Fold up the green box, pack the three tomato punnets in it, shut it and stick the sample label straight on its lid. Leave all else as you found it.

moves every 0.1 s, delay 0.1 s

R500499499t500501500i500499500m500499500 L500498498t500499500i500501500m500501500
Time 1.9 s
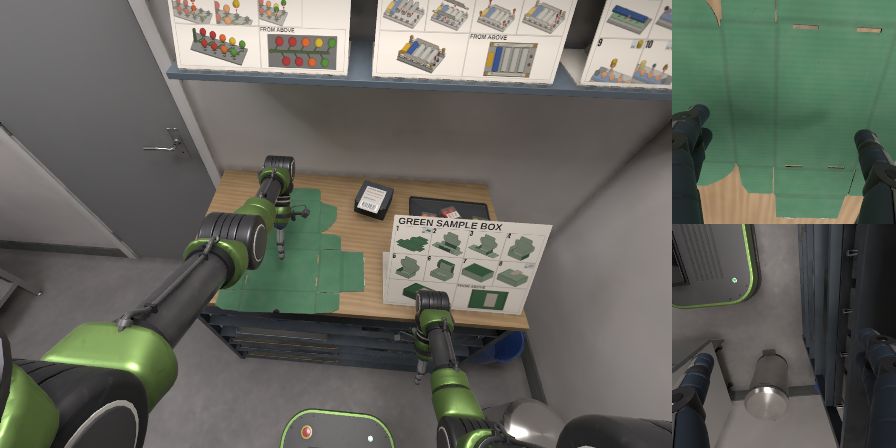C554 R561748308500600500508500600126t500425646i512574647m488574647e556657247 L458702388500600500492500400126t500575645i512426647m488426647e452616325 E505553

R500498494t500509500i500495500m500495500 L503501505507503498500t500495500i500505500m500505500
R500495486t500505500 L507503517517509495500t500495500i500505500m500505500
R499491481502498501500t500507500i500493500m500493500 L511506522525515493500t500492500i500508500m500508500
R497484488511489505500t500510500i500489500m500489500 L516505512527524492500t500488500i500511500m500511500
R494477498520478509500t500511500i500489500m500489500 L519505494525533492500t500489500i500511500m500511500
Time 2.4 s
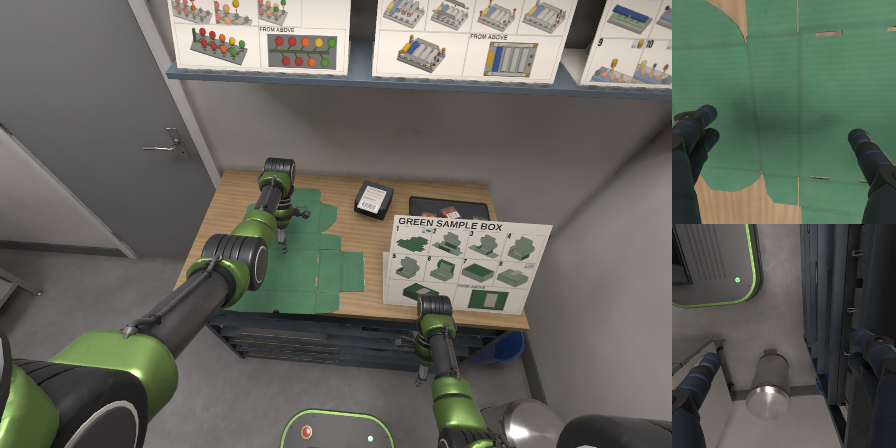C554 R561746304499600501507499600116t500433646i512566647m488566647e556658242 L461704395507598518481519404116t500567646i512434647m488434647e452624318 E505553

R492467499523467513500t500510499i500490499m500490499 L521505474520540494500t500489500i500511500m500511500
R491459495521460514500t500510499i500490499m500490499 L521505460516544496500t500489500i500511500m500511500
R494455495519456511500t500511500i500489500m500489500 L519505453514546499500t500489500i500511500m500511500
R496454501519455508500t500512500i500488500m500488500 L518504450513547502500t500489500i500511500m500511500
R501454509519454504500t500512500i500487500m500487500 L515503447511548504500t500489500i500511500m500511500
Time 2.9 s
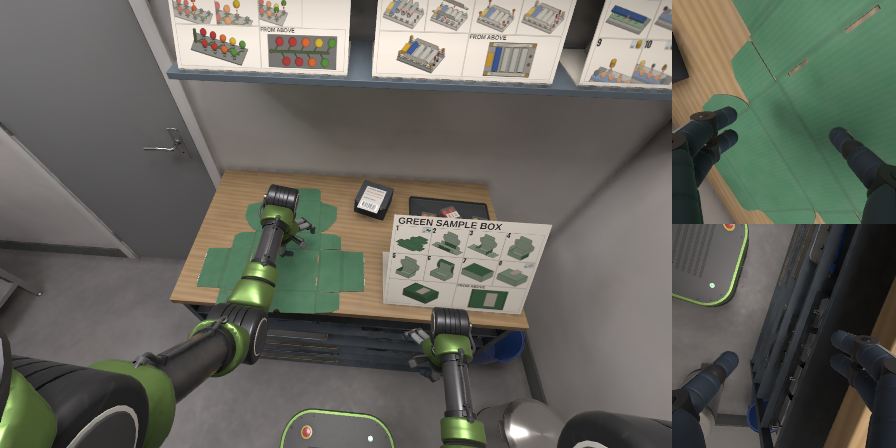C554 R557731305474593524461467586081t500451646i512549647m488549647e553657224 L470706383531589532434545440081t500549646i512451647m488451647e452646293 E505553

R506454516518453500500t500512500i500488500m500488500 L512503444509548506500t500489500i500512500m500512500
R512454522516453495500t500512500i500488500m500488500 L508503441507548509500t500489500i500512500m500512500
R517454527515453492500t500503500i500498500m500498500 L504504442505545510500t500488500i500512500m500512500
R523455533514453488500t500511498i500491499m500491499 L502503457503531508500t500488500i500512500m500512500
R526458536512456486500t500507500i500494500m500494500 L500501477501516504500t500497499i500503499m500503499
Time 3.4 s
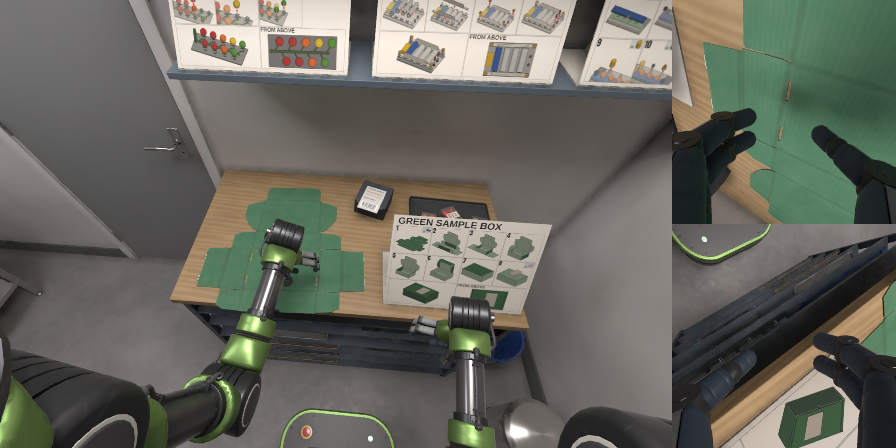C554 R561711314459588522417454531052t500465646i512535647m488535647e552656221 L475708360539590518408539501047t500532646i512469647m488469647e450656268 E505553

R520470527508469489500t500503500i500498500m500498500 L500500492t500488497i500509498m500509498
R511484515504484493500t500511498i500491499m500491499 Lt500497499i500502499m500502499
Rt500503500i500497500m500497500 Lt500489497i500509498m500509498
Rt500503500i500496500m500496500 L500499498500500500500t500501501i500501501m500501501
Rt500501500i500499500m500499500 Lt500496500i500503500m500503500
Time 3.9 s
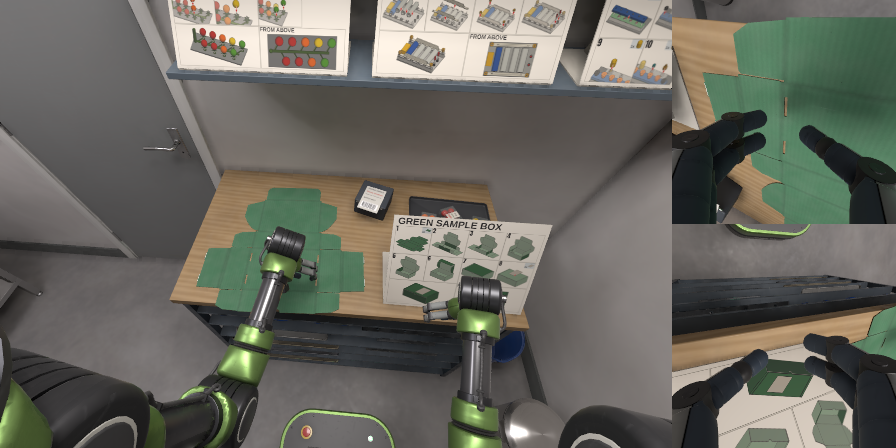C554 R568702322463591517407463497032t500476644i512526646m488526646e553657228 L475708356538591515408537509026t500521644i512478645m488478645e449657262 E505553

Rt500511497i500491498m500491498 Lt500490497i500508498m500508498
Rt500501500i500499500m500499500 Lt500502501i500499501m500499501
Rt500506499i500494499m500494499 Lt500506502
R500494500t500494502i500502501m500502501e500495501 L499495500e500495501
R500486499e500487501 L499486499e500487501
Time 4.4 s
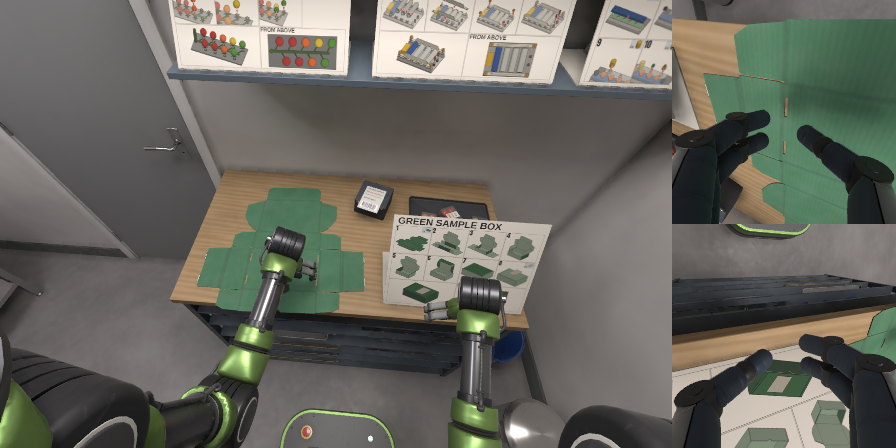C554 R567702322463591517407463497022t500482644i512521645m488521645e553657228 L475708356538591515408537510027t500522645i512478646m488478646e449657262 E505553

R500478499e500479501 L499478499e500479501
R499476498e500476500 L500476498e500475500
R499480498e500479501 L500480499e500479501
hold
hold
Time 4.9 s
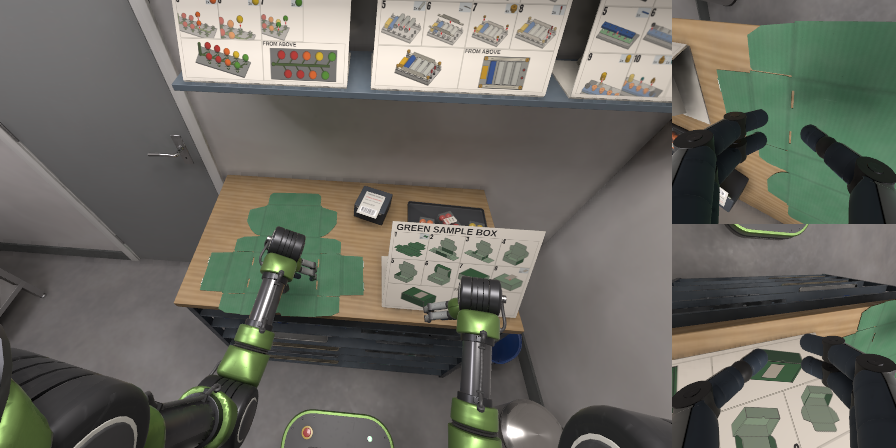C554 R567702322463591517407463497029t500476645i512523646m488523646e553658228 L475708356538591515408537510030t500524646i512477647m488477647e449657262 E505553

hold
hold
hold
hold
R500499499 B500501500
B503506500
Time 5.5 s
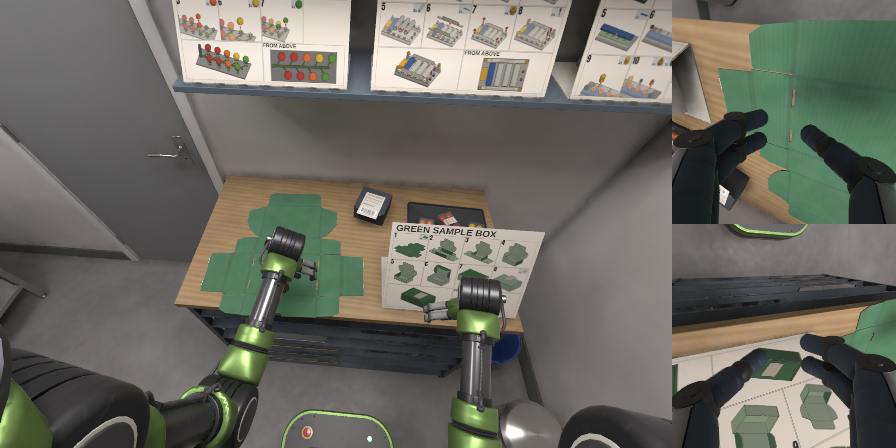C554 R567702322463591517407463497030t500476645i512523646m488523646e553657228 L475708356538591515408537509030t500524646i512477647m488477647e449657262 E505553

B508515500
B514525500
B519534500
B523542500
B527548501
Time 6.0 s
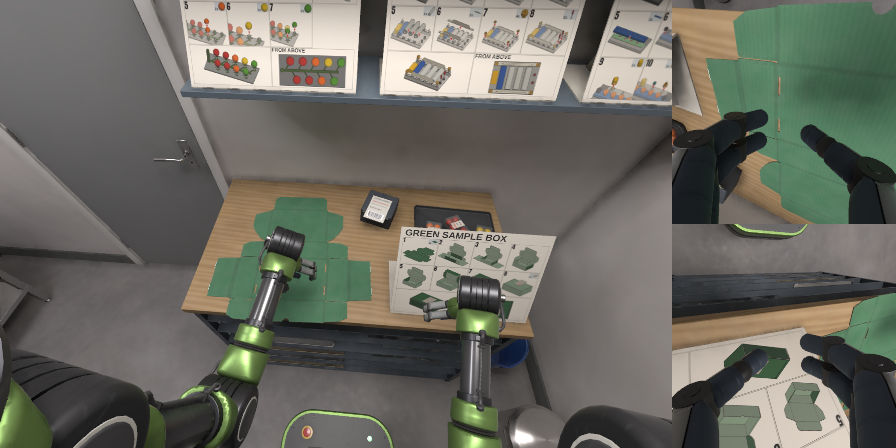C553 R566702323463591518407463497030t500476645i512523646m488523646e551657230 L473708357538591515407537510030t500524646i512477647m488477647e447657264 E505553

B529553501
B531556500
B531557500
B531556501
B530554501
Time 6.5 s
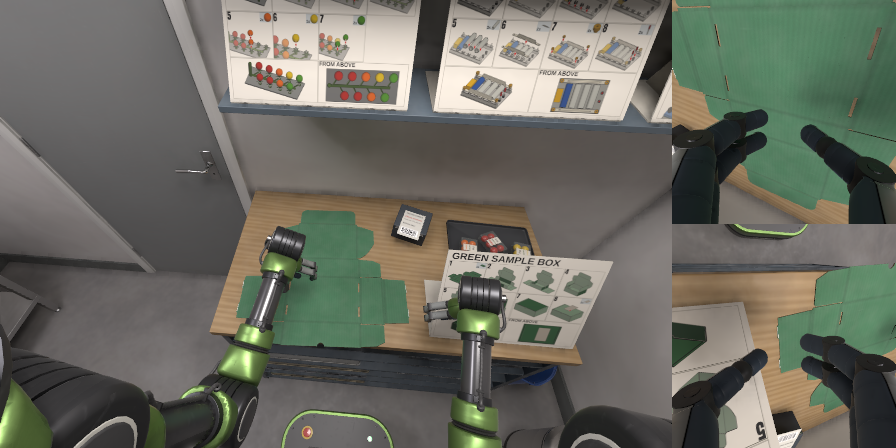C554 R568702322463591517407463497030t500476645i512523646m488523646e553657228 L475708356538591515408537509030t500524646i512477647m488477647e449657263 E505553

L500499498 B527550500
B524544500
B520537500
B516528500
B510519500
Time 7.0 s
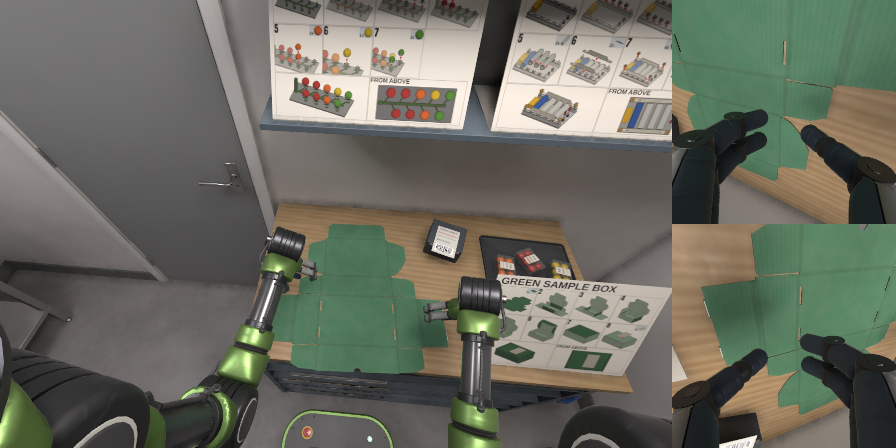C554 R568702321464592517407464497030t500476645i512523646m488523646e553657228 L476708355538591515408537509030t500524646i512477647m488477647e449657262 E505553

B505509500
hold
hold
hold
hold
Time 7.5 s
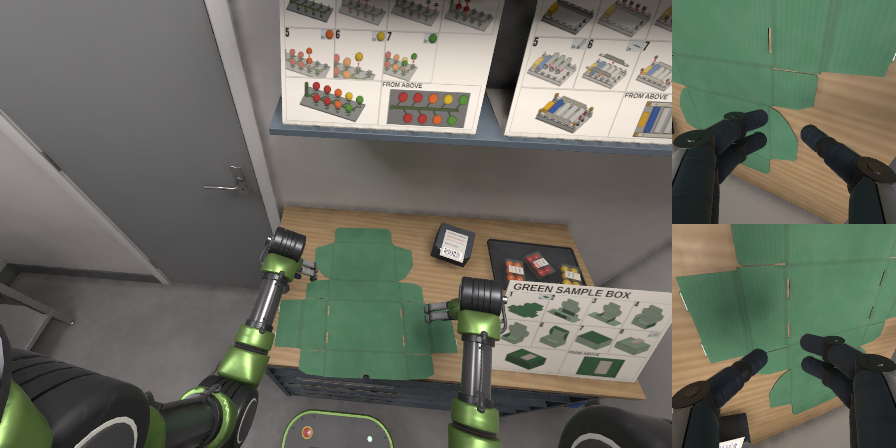C554 R568702322464591517407464497030t500476645i512523646m488523646e554657228 L476708355538591515408537510030t500524646i512477647m488477647e450657262 E505553

hold
hold
hold
R500499498
hold
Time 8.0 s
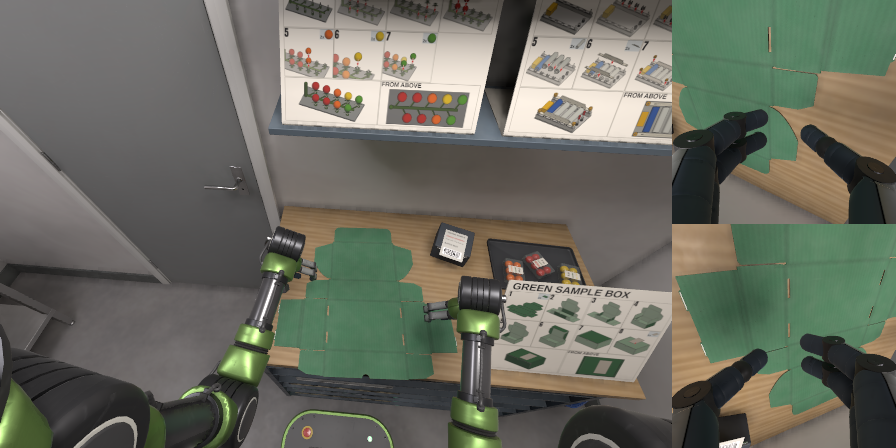C554 R568702322463592517407463497030t500476645i512523646m488523646e553657228 L475708356538591515408537509030t500524646i512477647m488477647e449657262 E505553

hold
hold
hold
R501503519 L499500498
R502507538501500499500 L498500497
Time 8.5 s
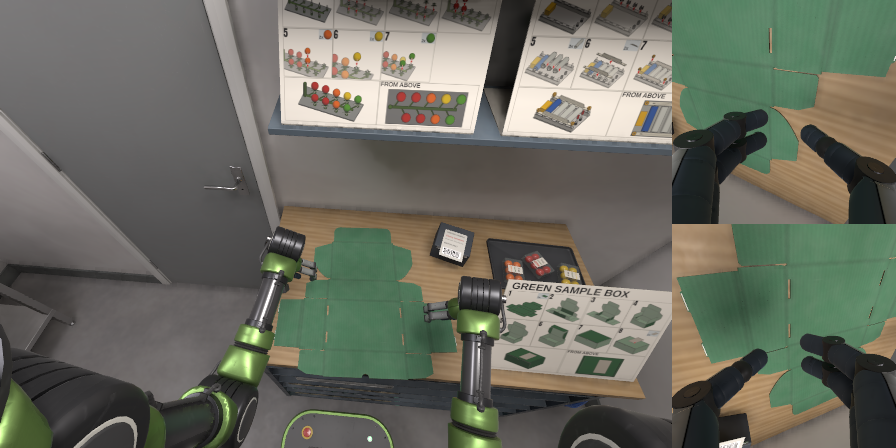C554 R567702322463591517407463497030t500476645i512523646m488523646e553657228 L475708356538591515408537509030t500524646i512477647m488477647e449657262 E505553

R504509553
R504511557501500500500
R505511557 L500500499
R504511554500500501500
R502507537
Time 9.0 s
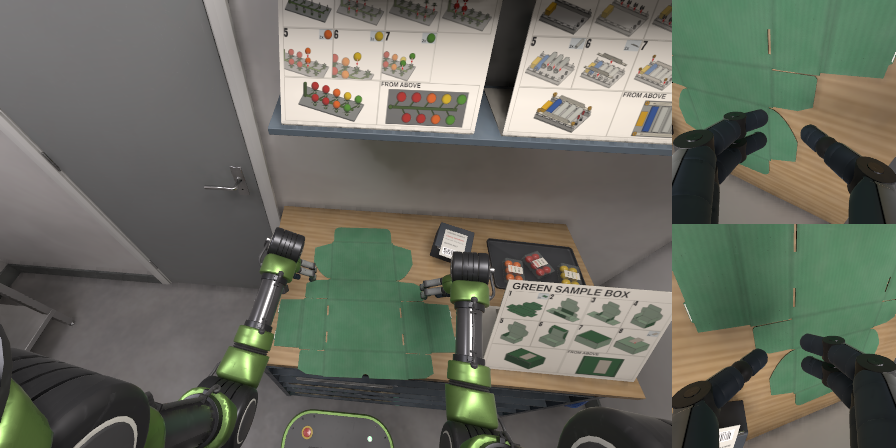C554 R569706342463591518407464496030t500476645i512523646m488523646e557657247 L474708355538591515408537509030t500524646i512477647m488477647e449657262 E505553

hold
R500500505
hold
hold
hold
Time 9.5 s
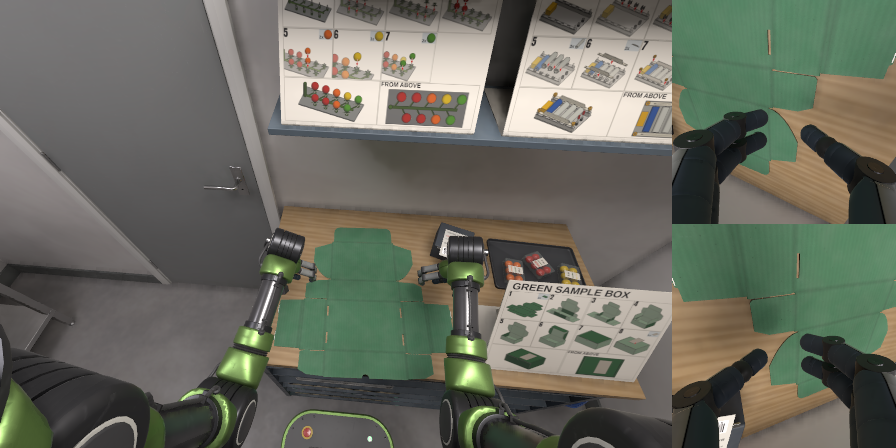C554 R570708352463591517407463496030t500476645i512523646m488523646e558656256 L475708355538591515408537509030t500524646i512477647m488477647e449657261 E505553

hold
R499520499 L500520500
R499540498 L500540499
R499555497 L500555498
R499557498 L501557498
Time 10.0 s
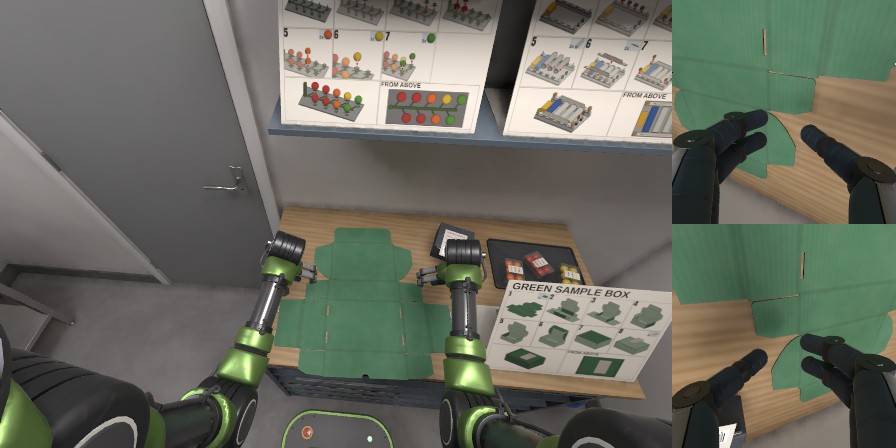C554 R569714352463591517407463496030t500476645i512523646m488523646e558656256 L475714355538591514408537510030t500524646i512477647m488477647e449657261 E505553

R498546498 L502546498
R497532499 L503532498
R494516499 L506517498
R491506499 L509507498
R488502498 L511503498
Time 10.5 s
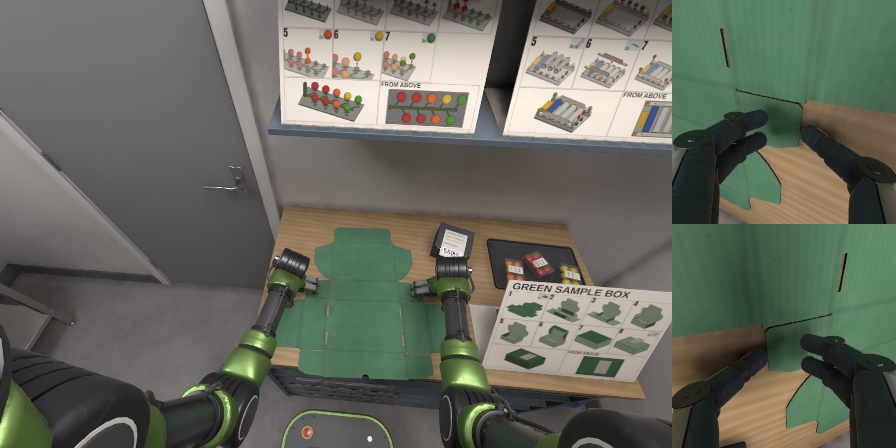C554 R569731352463591517407463496030t500476645i512523646m488523646e558656258 L475731355538591514408537509030t500524645i512477647m488477647e449656263 E505553

R488501499 L512502498
R491499500499500501500t500498501 L509500499500501499500t500502501
R494497500499500503500 L506498499500501497500t500501501
R497494499500499507500t500502501 L503494499499501493500
R498489499500499510500t500504500 L502489499499502490500t500497500
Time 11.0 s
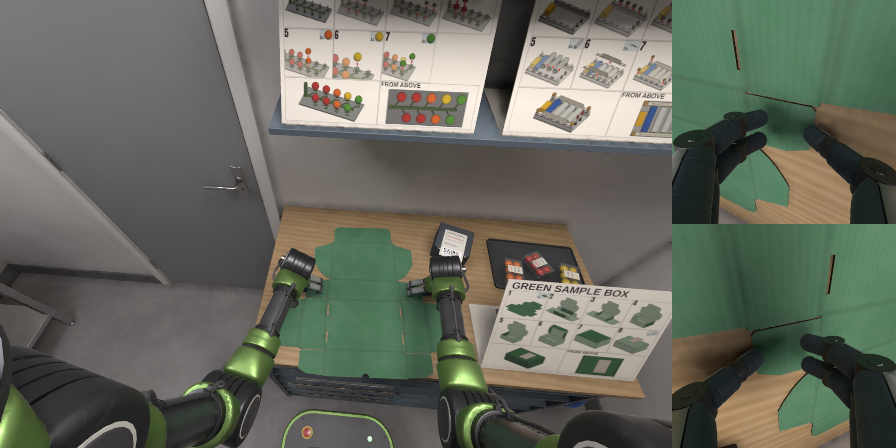C553 R566731352463591517407463497034t500472646i512523646m488523646e558656259 L479731356538591515408537510033t500527646i512477647m488477647e450656265 E505553

R498483499501498513500t500506499 L502483499499503486500t500495500
R497476499501497516500t500508499 L503476499500503484500t500493499
R491472498501497517500t500510498 L507472498500503483500t500490498
R485470498501497516500t500513498 L514470497500503484500t500488498
R474471499500497514500t500515497 L525470497500503486500t500486497
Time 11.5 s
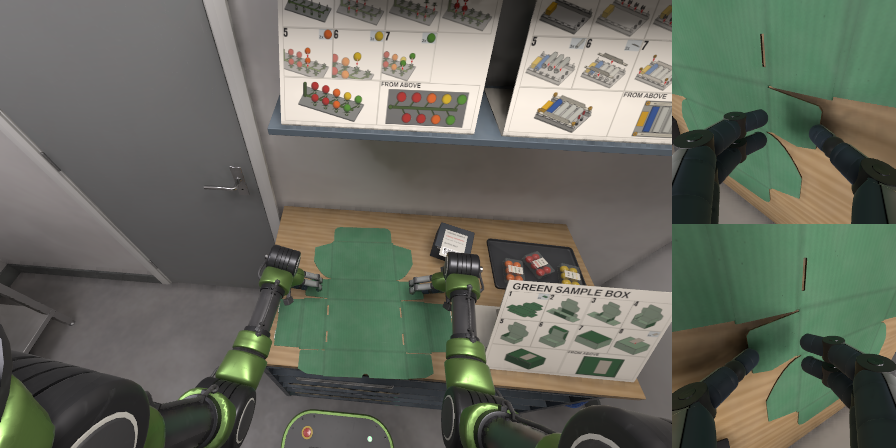C554 R565724352448584517415448494038t500468647i512523646m488523646e560656257 L479724355553584513415552512038t500532647i512477647m488477647e448657261 E505553

R464475500500498511500t500517496 L535474497499502489500t500483497
R455484500499499505500t500517496 L545483497499501495500t500482496
R453495499499500499500t500505500i500498501m500498501 L548495496499500501500t500494499i500502500m500502500
R460503500499501492500t500497502i500497500m500497500 L541504497500499509500t500504502
R467511500500502488500t500498501i500494499m500494499 L533512497500498513500t500506503i500504500m500504500
